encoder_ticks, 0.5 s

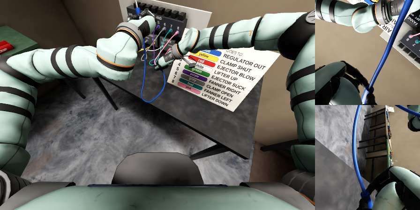R joints 107 42 -111 77 -22 39 55, 580 -14 143, 42 24 -87, -40 91 6, 4, tips 16 27 90, 15 48 91, 6 38 52. L joints 82 48 -58 130 26 -96 22, 524 56 392, 93 34 10, -33 94 -11, 2, tips 14 -28 90, 16 -48 91, 6 -38 52. Torso joints 258. Base. Head 0 52. Camera 125 0 519, 52 0 -85, 0 -100 0
3262,2530,788,2919,1802,2496,2679,4,16,27,90,15,48,91,6,38,52,2983,2599,1393,3531,2346,958,2297,2,14,-28,90,16,-48,91,6,-38,52,258,0,0,2048,2049,2640

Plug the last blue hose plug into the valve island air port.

3353,2561,697,2993,1858,2336,2890,0,17,40,83,18,35,83,6,38,52,3022,2710,1387,3466,2293,1343,2215,0,17,-44,81,19,-33,81,6,-38,53,260,0,0,2048,2049,2640
